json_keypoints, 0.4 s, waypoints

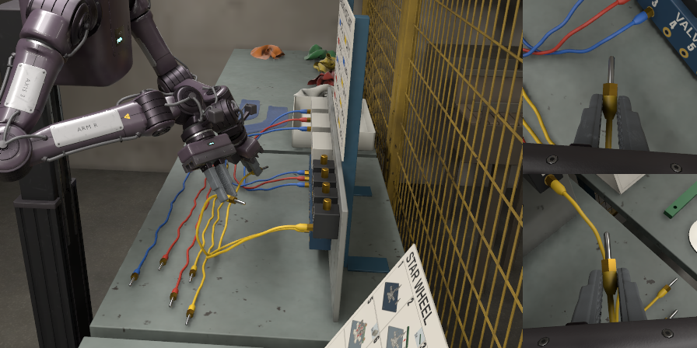R 423 -329 232, 47 -44 -76, -65 -76 3, 14. L 458 5 140, 36 40 -84, 76 -65 1, 14. Base. Camera 546 -1401 771, -4 91 -42, 100 6 2
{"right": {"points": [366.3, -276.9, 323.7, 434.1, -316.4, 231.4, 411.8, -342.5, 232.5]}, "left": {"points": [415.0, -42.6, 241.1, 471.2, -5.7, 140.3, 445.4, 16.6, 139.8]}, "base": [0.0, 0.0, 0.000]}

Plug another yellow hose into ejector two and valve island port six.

{"right": {"points": [369.0, -241.3, 314.4, 437.0, -267.7, 218.6, 428.0, -285.6, 219.2]}, "left": {"points": [427.3, -44.5, 268.1, 488.3, -19.9, 167.3, 477.6, -3.1, 166.9]}, "base": [0.0, 0.1, 0.000]}
